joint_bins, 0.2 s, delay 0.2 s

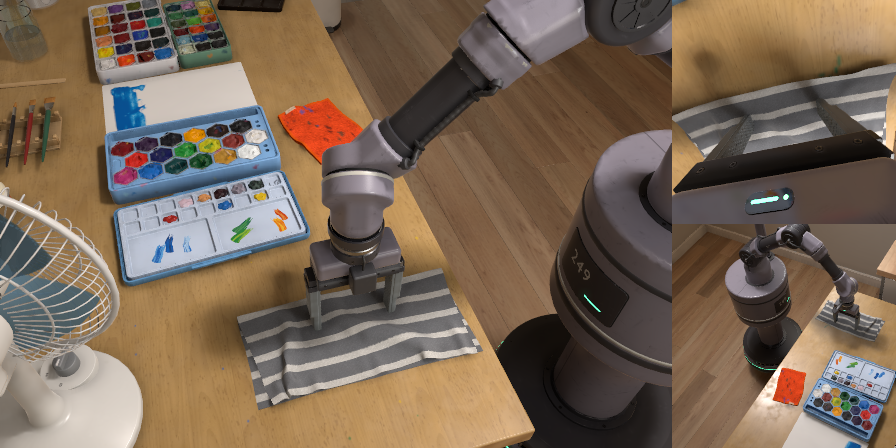R joints 2 47 89 -13 51 74, 550 -19 764, 0 0 -100, -100 0 0, 100. Torso joints 19. Camera 703 442 1480, -18 -65 -74, -96 27 0

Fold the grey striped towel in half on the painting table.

122 132 108 118 146 80 140 128
